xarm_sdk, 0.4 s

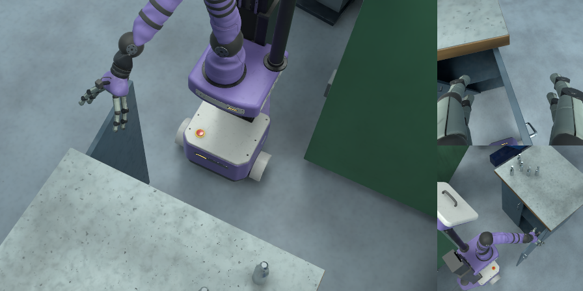R 500 -220 968, 62 -14 -77, -23 -97 -1, 126, tips 18 -74 147, 18 74 146, -18 74 147, -18 -74 147. Camera 1194 467 2508, -44 -18 -88, -45 89 4
arm.set_servo_cartesian([500.1, -220.1, 967.8, -179.2, -39.4, -13.6])
arm.set_gripper_position(850)
arm.move_thumb(18.4, -74.0, 146.6)
arm.move_index(18.4, 74.3, 146.4)
arm.move_middle(-18.4, 73.7, 146.7)
arm.move_ring(-18.4, -73.7, 146.7)

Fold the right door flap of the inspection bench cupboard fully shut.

arm.set_servo_cartesian([468.5, -312.1, 953.0, -179.6, -38.5, -16.9])
arm.move_thumb(18.4, -73.8, 146.7)
arm.move_index(18.4, 73.8, 146.8)
arm.move_middle(-18.4, 73.6, 146.7)
arm.move_ring(-18.4, -73.6, 146.7)
